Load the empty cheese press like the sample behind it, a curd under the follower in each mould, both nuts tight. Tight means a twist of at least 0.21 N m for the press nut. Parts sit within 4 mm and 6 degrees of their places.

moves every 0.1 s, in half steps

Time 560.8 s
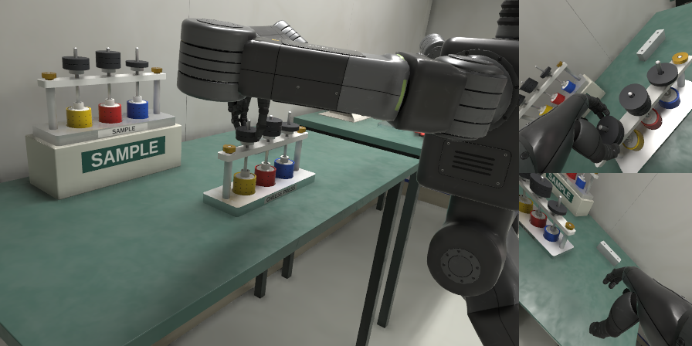C520 R597558557499600501409498542075t515502624i524592625m506592625r490540566l479539560e697519540 L502558487498600501559502419058t516491624i524418626m507417626r490457556l478458551e490512392

Lt500508500r500501504l500501503
Lr501503504l501502505
Lt499501500r501502504l500501504
hold
Lr500500502l500500502
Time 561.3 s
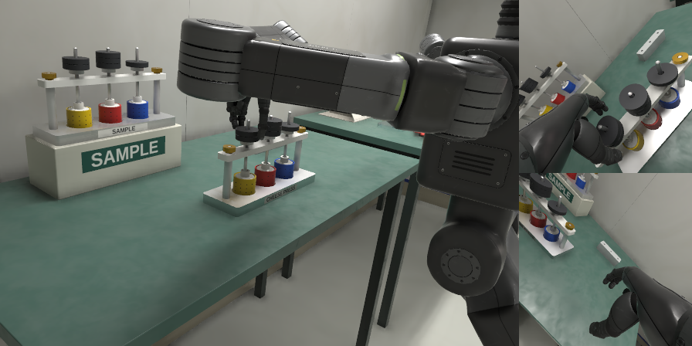C520 R597558557499600501409498542075t515502624i524592625m506592625r490540566l479539560e697519540 L502558487498600501559502419076t515499624i524408626m507408626r491461564l478461558e490512392

Lr499499502
hold
hold
L499492497
L499480497
L499464497
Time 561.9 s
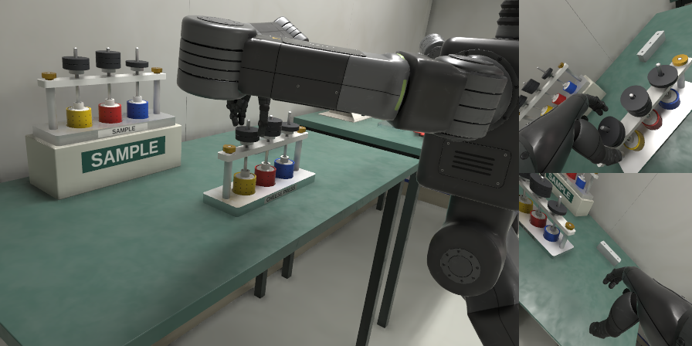C520 R597558557499600501409498542075t515502624i524592625m506592625r490540566l479539560e697519540 L502556487498600501559502419076t515499624i524408626m507408626r490460566l478461559e490512392

L499452494e502472497
L493440486e505468484
L482434472e505470470
L470446450e507482445
Re500496500 L461464432499500497500
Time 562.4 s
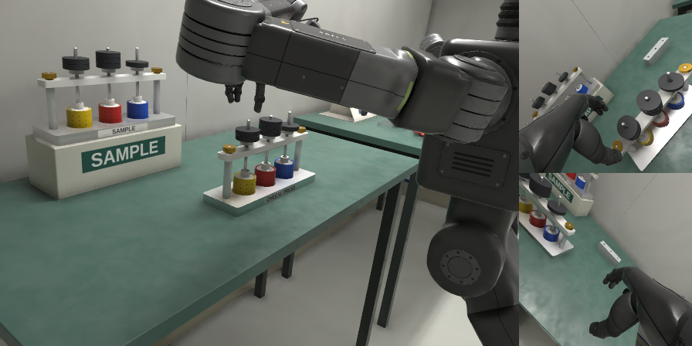C520 R597558557498600501409498542075t515502624i524592625m506592625r490540566l479539560e697520540 L499542482497600501559503419076t515499625i524408626m507408626r490460566l478461559e491505386

L453490422
L450496420
L452510419
L453508422
L455512426498500499500
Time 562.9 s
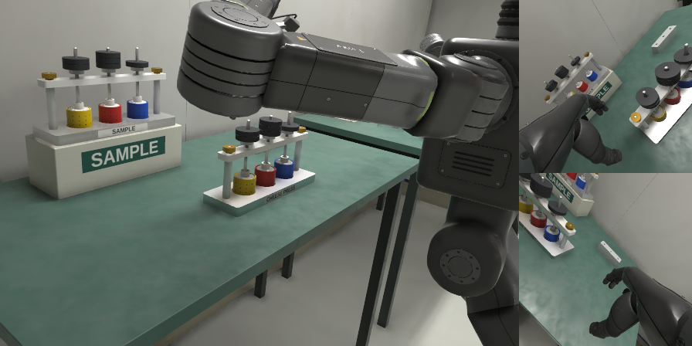C520 R597558556499600501409498542075t515502624i524592625m506592625r490540566l479539560e697519540 L486542459499600501559502419076t515499625i524408626m507408626r490460566l478461559e496509363

L456516428
L458518432
L461520439498500499500
L465518447
L471516457
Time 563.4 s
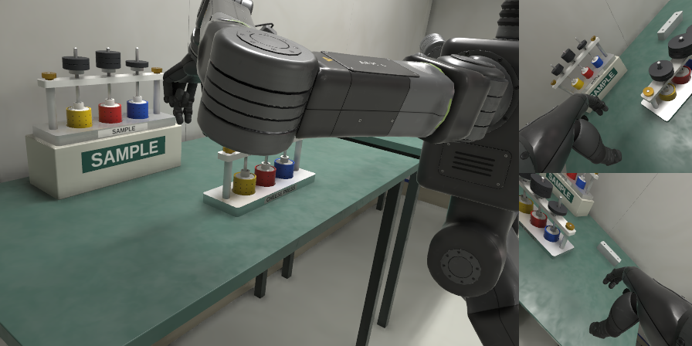C520 R597558556499600501409498542075t515502624i524592625m506592625r490540566l479539560e697519540 L476547443500600500559500419076t515499625i524408626m507408626r490460566l478461559e503514348

L477512466
L483510475
L488506482
L490504489
L494502494
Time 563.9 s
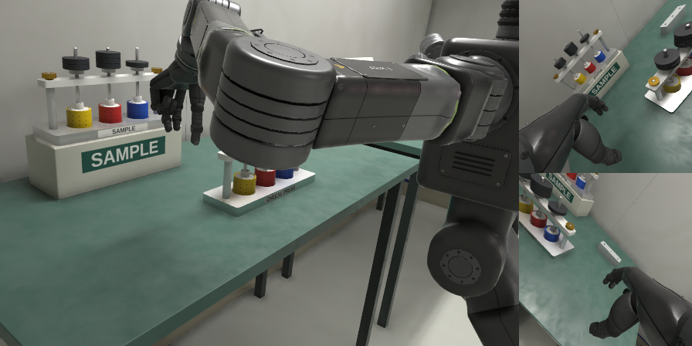C520 R597558556499600501409498542075t515502624i524592625m506592625r490540566l479539560e697519540 L472549438500600500559500419076t515499625i524408626m507408626r490460566l478461559e507515343

hold
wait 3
L499500502
L500500504
hold
hold
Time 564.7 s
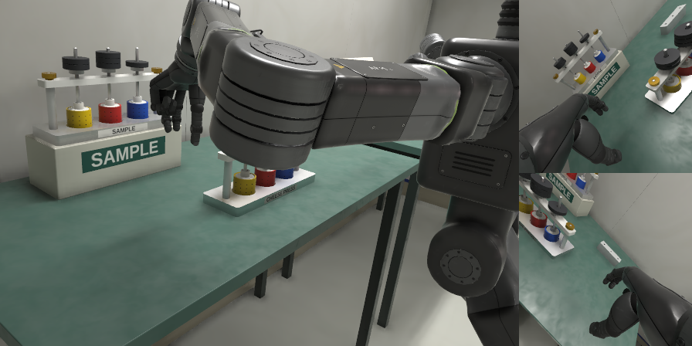C520 R597558556499600501409498542075t515502624i524592625m506592625r490540566l479539560e697519540 L472550438500600500559500419076t515499625i524408626m507408626r490460566l478461559e506515344

hold
hold
hold
hold
hold
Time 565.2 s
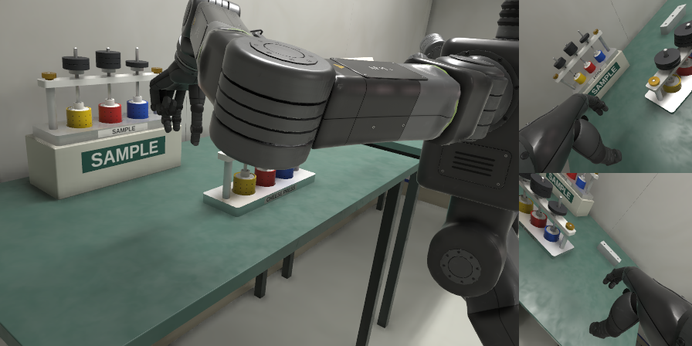C520 R597558556499600501409498542075t515502624i524592625m506592625r490540566l479539560e697519540 L472550438500600500559500419076t515499625i524408626m507408626r490460566l478461559e506515344

hold
hold
hold
hold
hold
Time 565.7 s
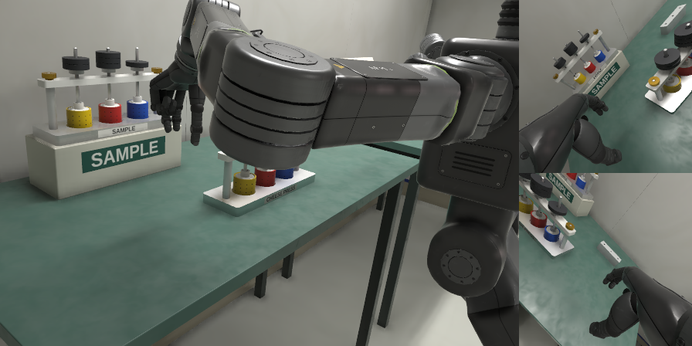C520 R597558556499600501409498542075t515502624i524592625m506592625r490540566l479539560e697519540 L472550438500600500559500419076t515499625i524408626m507408626r490460566l478461559e506515344

done
